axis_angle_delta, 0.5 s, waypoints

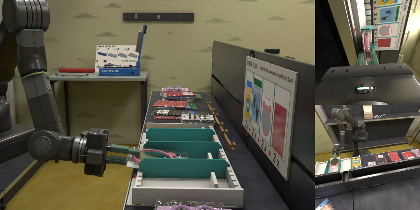R -89 -679 28, 38 -92 -12, 4 -11 99, 15. Base. Camera -819 -1061 342, 89 39 -22, 40 -92 0

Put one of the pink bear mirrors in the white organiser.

position: 0.0 0.0 -0.6; rotation: -0.67 -0.74 0.05 0.1; gripper: 1.1
base: 0.0 0.0 0.0
